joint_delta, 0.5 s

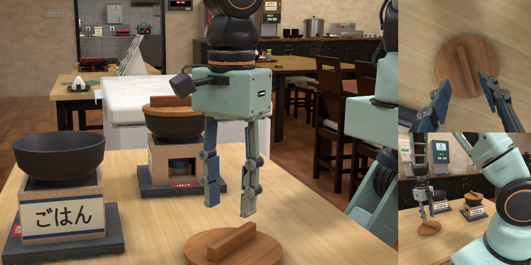R joints -38 34 -30 110 24 42 146, 477 110 91, 0 -1 -100, -48 88 -1, 50. Torso joints 310. Base. Camera 773 691 332, -38 -90 -22, -92 39 -1

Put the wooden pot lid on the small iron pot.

R504514511505512481492500 B500500500
